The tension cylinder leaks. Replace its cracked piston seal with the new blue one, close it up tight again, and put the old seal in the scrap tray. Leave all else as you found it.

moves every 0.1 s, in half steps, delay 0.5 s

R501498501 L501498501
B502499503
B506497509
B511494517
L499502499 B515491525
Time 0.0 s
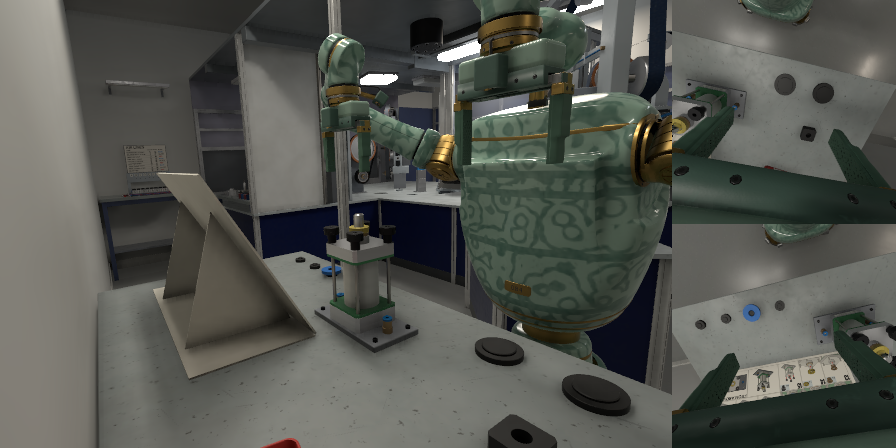C509 R504504439500600500555500417110e506465508 L553501367500600499556500417110e618459335

B518490529
R500500500 B519489530
B518490529
B515491525
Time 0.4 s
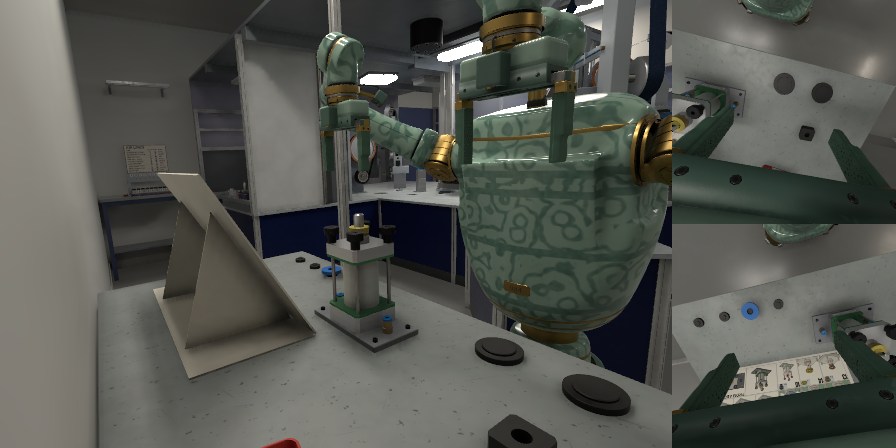C509 R502504435500600500558500418110e502465505 L553501365499600499558500418110e618459335

B511494517
B506497508
hold
hold
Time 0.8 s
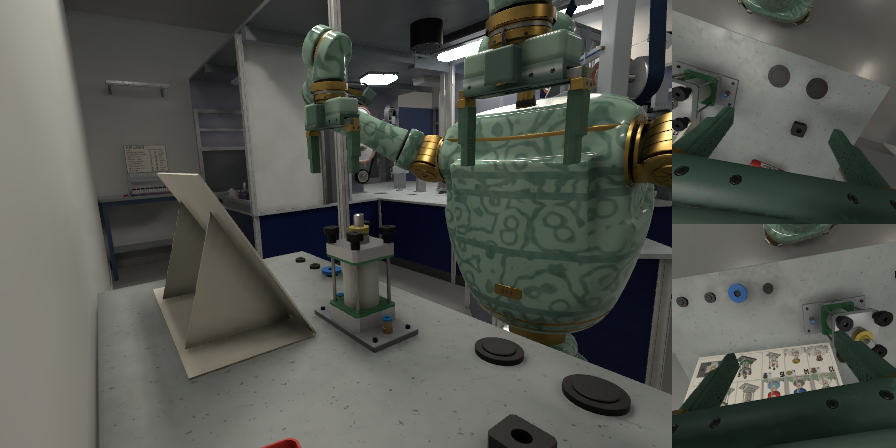C509 R497504425500600500563500423110e493465496 L553501359500600499564500423110e620459334

hold
hold
R504500499500516494460 L496502498503502506460
R509500498500536489460 L490506498502506511460
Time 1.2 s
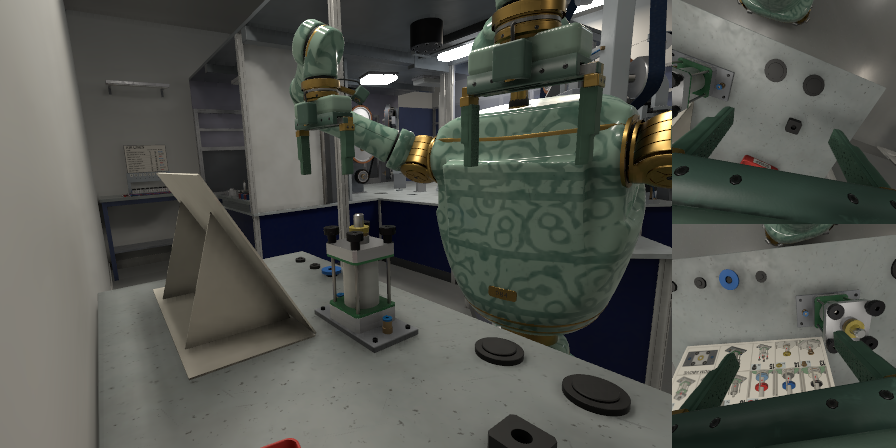C509 R494504419500600500567500425110e486465489 L553501355500600499567500426110e621459333

R513500493502560482460 L482512495503514519460
R514500492502580476462 L476516492502520526479
R516500491507592472500 L472520487497526530500
R517500492511598471500 L470520485490534531500
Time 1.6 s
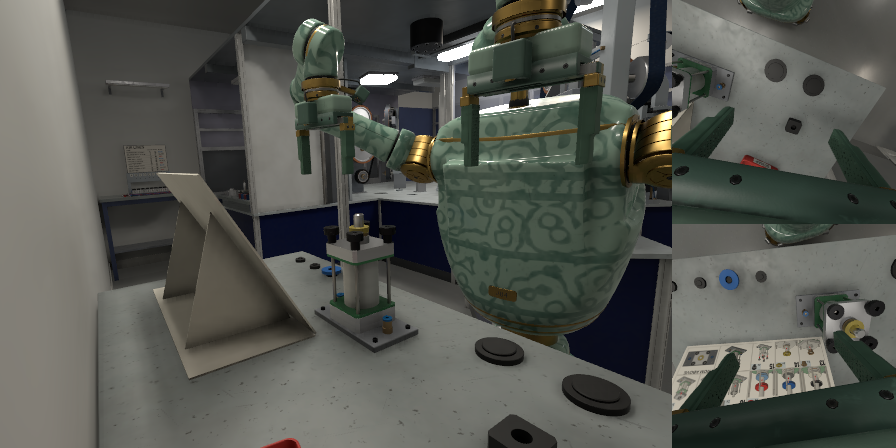C509 R494504419500600500566500425110e486465489 L552501355499600499567500425110e621459333

R516498494517598471500 L471520483483540532500
R512498495521596473500 L471520483476544530500
R512498495525596474500 L472520482469548528500
R510498496527594476500 L475518482464552525500
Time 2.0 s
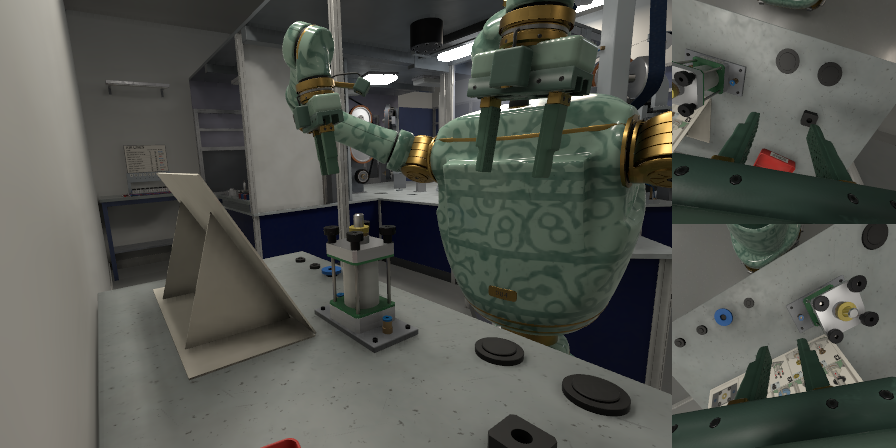C509 R496504418514599498524495403032e485468488 L548504354485599502557510419056e623465329

R507498496531594477500 L478514485458558522500
R506498497533590480500 L479510486454560521500
R507498496536590480500 L481510488448562518500
R507498496536588483500 L483508491446562515500
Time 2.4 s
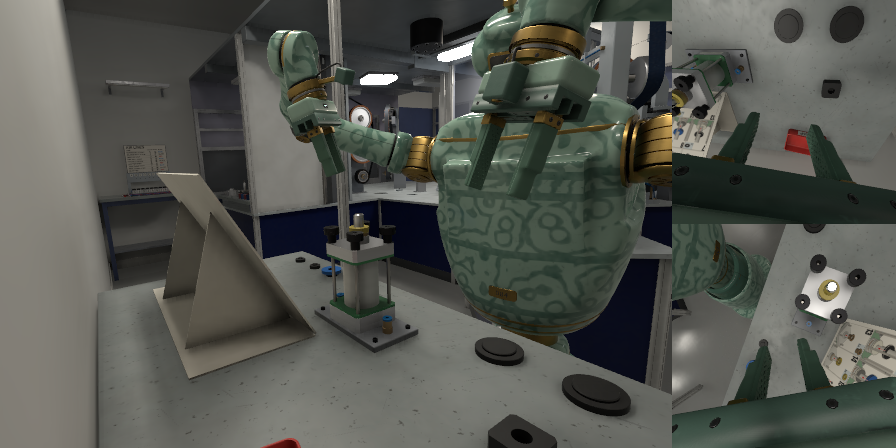C509 R499504416531595494456509411032e482474487 L542508350464593497528508404056e625476324

R506500497539588486500 L486506494440564512500
R506500497540584488500 L487504495439564510500
R507502496542584489500 L490502498436564507500
R507502493541586492500 L492500500433564507500
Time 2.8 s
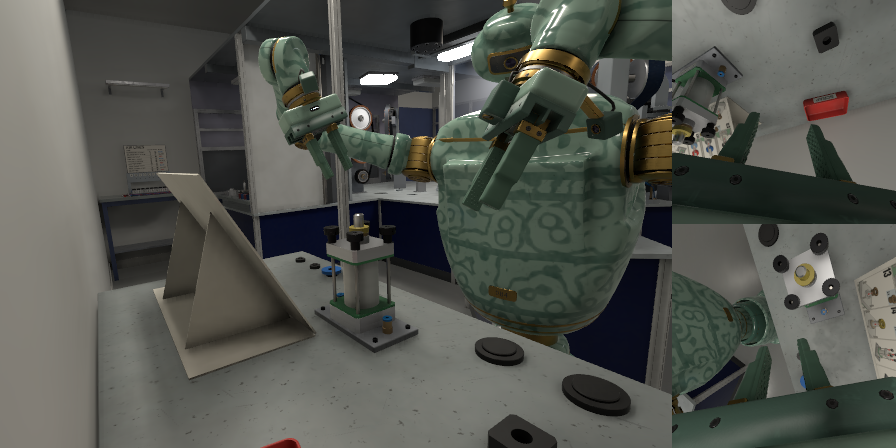C509 R501504415541590490412537469032e481479488 L536511347445582487483474405056e628489321

R509502492541584495500 L493498501433564504500
R509502492541584498500 L494496503432562503500
R509502492541584500500 L496496501432558503500
R509502492540584502500 L497496503432558503500
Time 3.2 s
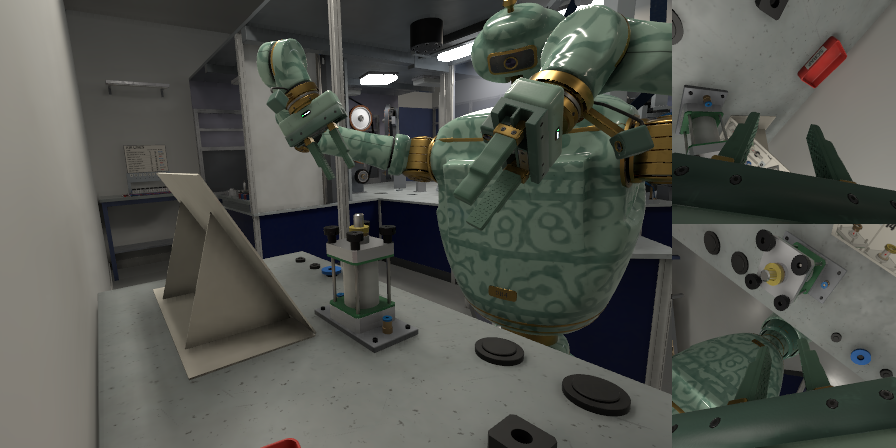C509 R502504415544589489415545529032e480480488 L534513346433572482452440435056e630495320

R510502488537584504500 L497496503433556501500
R512502486536586507500 L498498504435552500500
R512504486534586510500 L498496504436550501500
R511504485531586510500 L500496503438550500500
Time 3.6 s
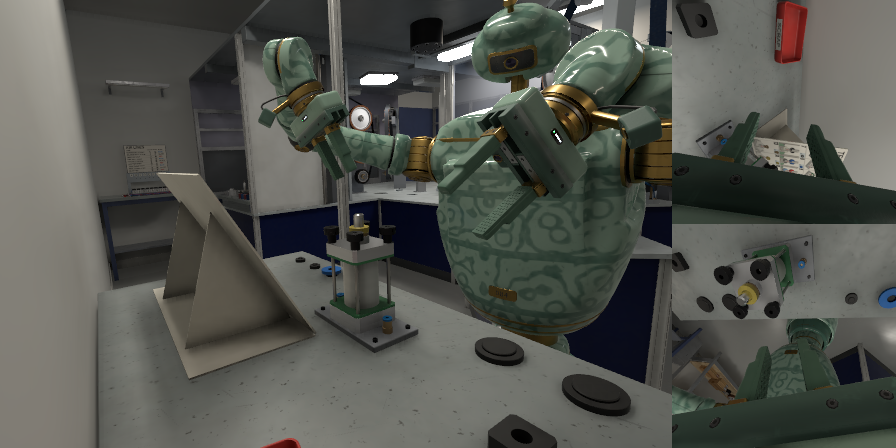C509 R503505412539592490458527587032e481479485 L532512346422560482439421504056e634503320

R512504484528588513500 L501498504441548500500
R514504482526590514500e511480468 L501500504443546503500
R515506481522590515500e513478469 L500498506447546505500
R512506481519588518500e511486468 L500498506450544505500
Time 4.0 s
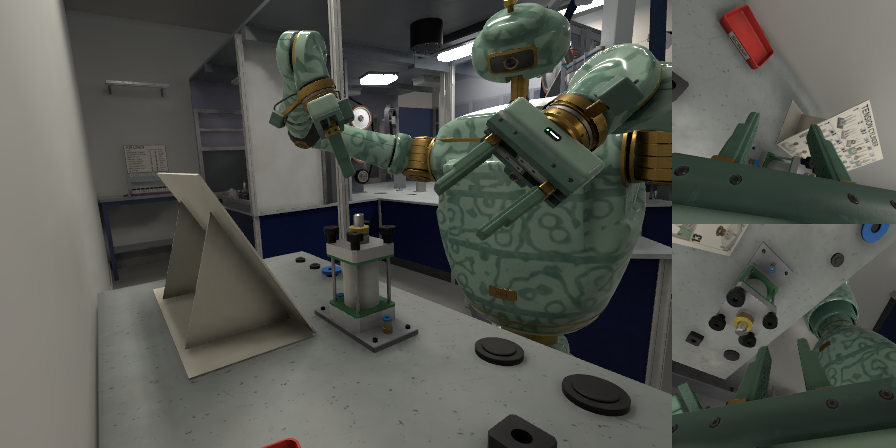C509 R505505410529595493517502599032e482477481 L531512346416552487452436560056e638506320

R511506482516586518500e511490465 L500498506454542507500
R511506482512582516500e513488467 L501500507460538507500
R511504485508564514500e511490474 L501496507471530507500
R509504492504544510500 L501498507483520505500
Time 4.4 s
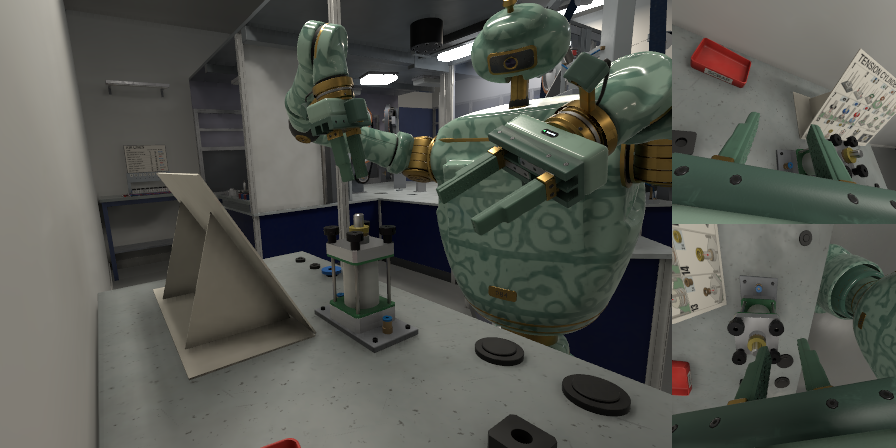C509 R508507406516599496573491568032e484473475 L531511347412547496479468592056e643507320

R504502496500522506500 L500498503491510502500
R501500499500508503500
L500498503
hold
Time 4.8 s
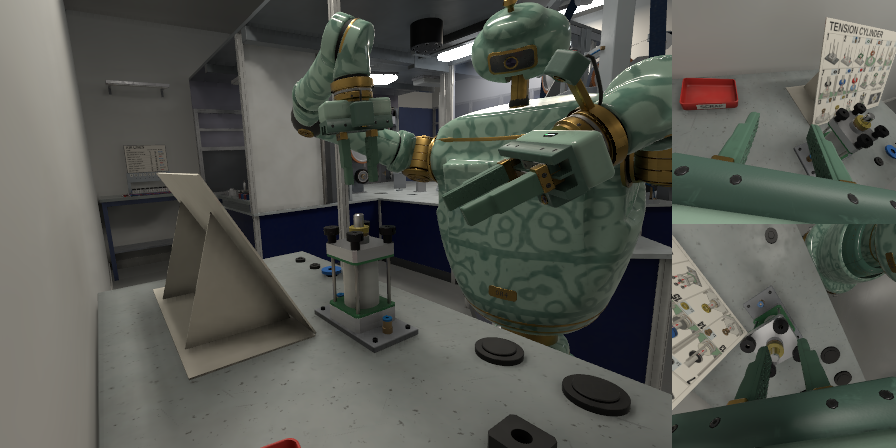C509 R510508402503600500598497517032e486471468 L531511348410543507505496600056e647507321

hold
hold
R498514504
R495530507
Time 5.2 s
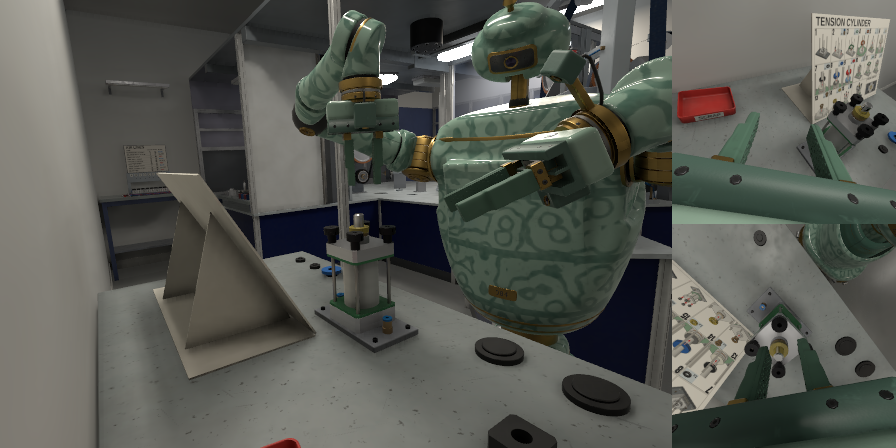C509 R510508401500600500600500507032e487471466 L531511349410542509510500600056e647507321

R493550510497500500500
R492562512
R495562510
R498554504
R501542501
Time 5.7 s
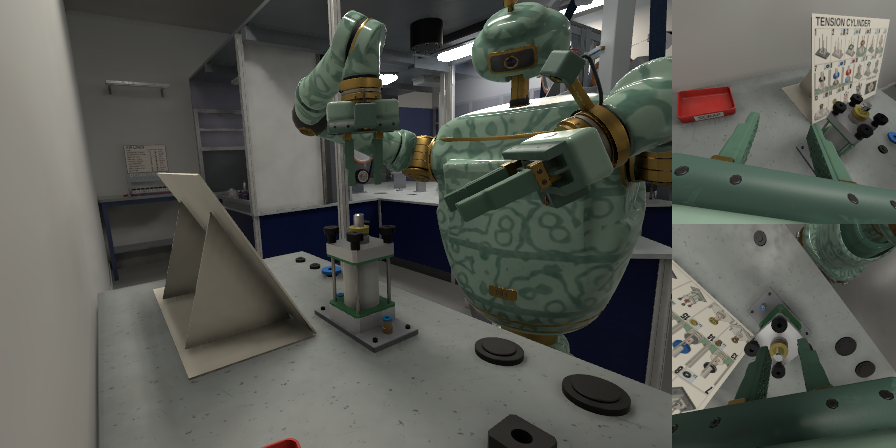C509 R510510402500600500600500507032e486473467 L531511349410542509510500600056e647507321

R503530500
R501514501
R500504500500500500468
hold
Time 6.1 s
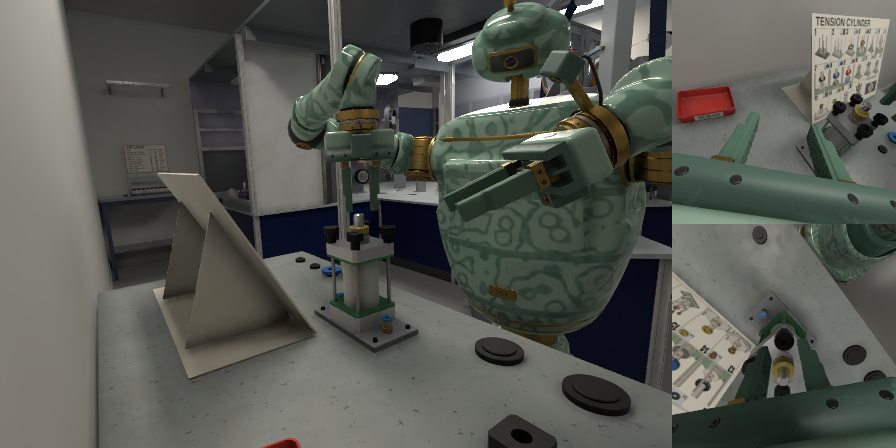C509 R508522403500600499600500507032e482481469 L531511349410542509510500600056e647507321

hold
hold
hold
hold
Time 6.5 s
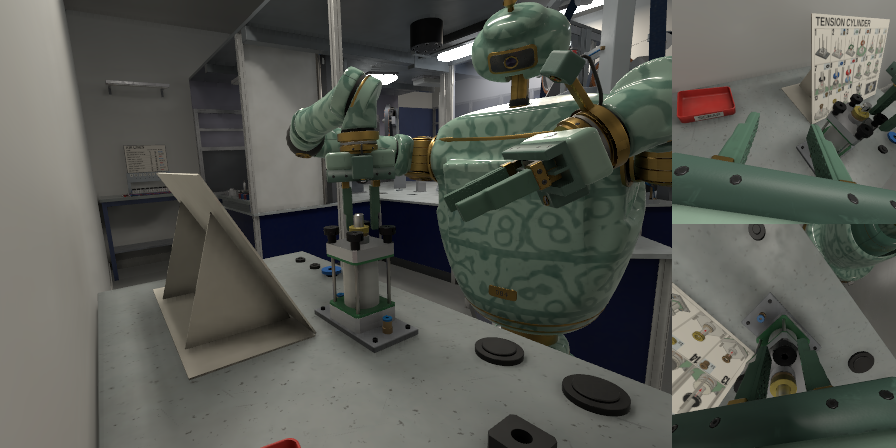C509 R509528403500600499600500507031e482484469 L531511349410542509510500600056e647507321

R500500500499452501500
R500500500499404501500
R499500501500380503500
R499500501500380503500
R499500501500380503500
R499500501498380504500
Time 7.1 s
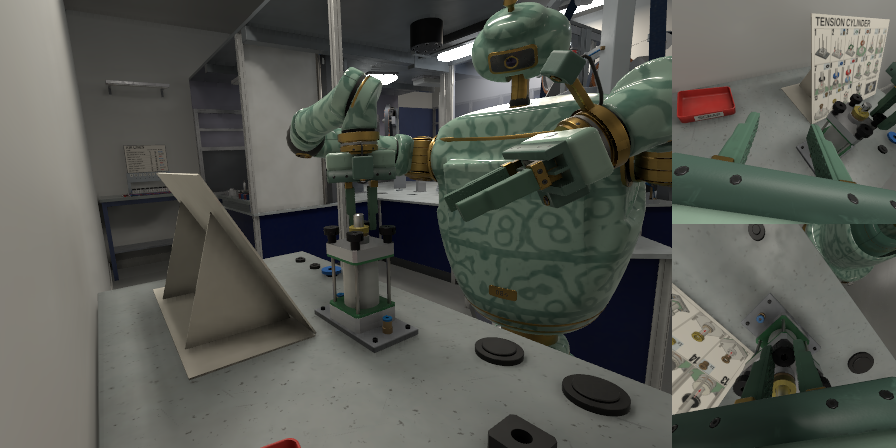C509 R509528403500600499600500510023e482484469 L531511349410542509510500600056e647507321

R499500501498378504500
R499500501497382503500
R499500501499378501500
R499500501499380501500
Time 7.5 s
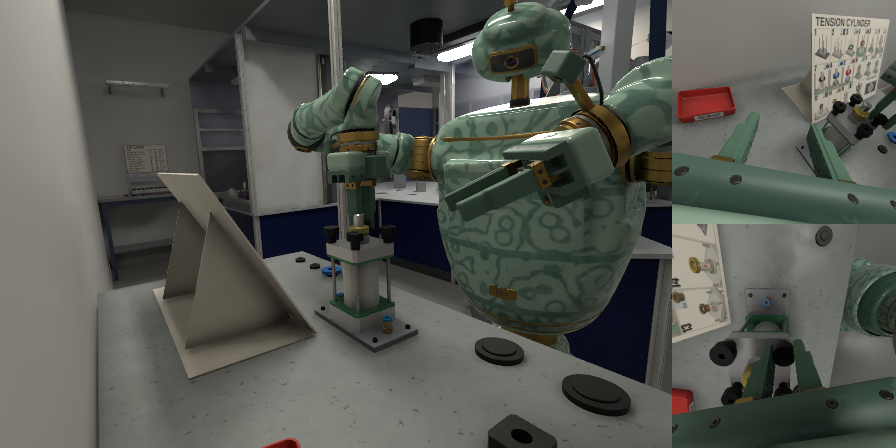C509 R509528403500600499560500580022e482480470 L531511349410542509510500600056e647507321

R499500501497380503500
R499500501497382503500
R499500501497380503500
R499500501499380501500
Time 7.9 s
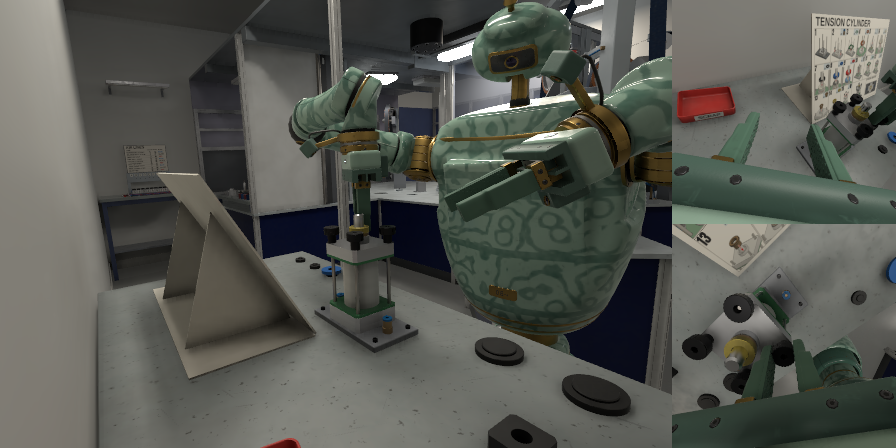C509 R509528403500600499477501597022e483477471 L531511349410542509510500600056e647507321

R499500501499380501500
R499500501499378501500
R499500501499380501500
R499500501499380501500
